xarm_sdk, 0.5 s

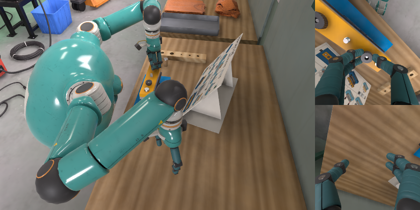R 285 -464 213, 0 -1 -100, -11 99 -1, 86, tips 0 -52 145, 12 51 147, -12 51 147. L 349 41 177, 0 -1 -100, -23 97 -1, 18, tips 0 18 145, 12 -16 146, -12 -18 147. Base. Camera 178 -807 784, 15 69 -71, 97 -23 -1
right.set_servo_cartesian([285.1, -463.7, 212.9, -179.3, 0.0, -173.6])
right.set_gripper_position(581)
right.move_thumb(0.0, -52.3, 145.5)
right.move_index(11.5, 50.9, 146.7)
right.move_middle(-11.5, 51.0, 146.7)
left.set_servo_cartesian([348.7, 41.3, 176.8, -179.3, 0.0, -166.9])
left.set_gripper_position(123)
left.move_thumb(0.0, 18.3, 144.9)
left.move_index(11.5, -16.2, 146.2)
left.move_middle(-11.5, -18.0, 146.6)
base.move(0.0, 0.0, 0.0)

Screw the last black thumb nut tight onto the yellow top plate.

right.set_servo_cartesian([285.5, -463.8, 213.0, -179.3, 0.0, -173.5])
right.set_gripper_position(584)
right.move_thumb(0.0, -52.5, 145.4)
right.move_index(11.5, 51.3, 146.7)
right.move_middle(-11.5, 51.3, 146.7)
left.set_servo_cartesian([350.5, 41.9, 179.3, -180.3, 0.3, -152.5])
left.set_gripper_position(231)
left.move_thumb(0.0, 25.8, 145.1)
left.move_index(11.5, -26.0, 146.6)
left.move_middle(-11.5, -24.9, 146.9)
base.move(-0.1, -0.1, 0.0)
